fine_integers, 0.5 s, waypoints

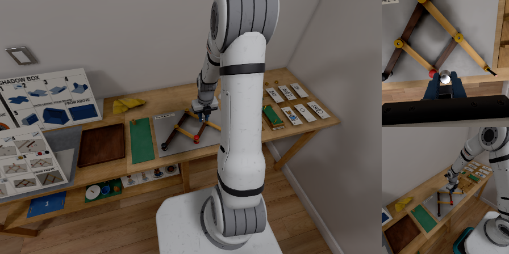R 505 -59 154, 0 0 -100, 1 -100 0, 21. Base. Head -14 53. Camera -4 132 803, 58 -14 -80, -24 -97 0
50518,-5850,15366,-31392,-212,-34,2141,0,0,0,-2433,9252

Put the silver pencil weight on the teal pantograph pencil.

47094,-18488,16293,-31428,-203,-3,1562,-5,0,1,-2425,9251
